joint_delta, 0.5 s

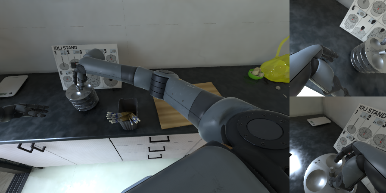R joints 66 17 -55 57 67 -49 39, 719 84 168, -20 44 -88, 96 28 -8, 25, tips 17 18 124, 26 76 125, 6 44 75, -13 40 67. L joints 57 71 -81 66 -40 48 -160, 625 274 149, -22 -79 -57, -81 -18 56, 96, tips 17 13 122, 29 -106 123, 6 -107 125, -18 -107 121. Torso joints 756. Camera 119 -33 655, 57 -28 -77, -44 -90 0

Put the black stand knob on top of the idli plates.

R439640534684464445561508t500495500i500504500m500500500r500500500 L500501500501500499500500
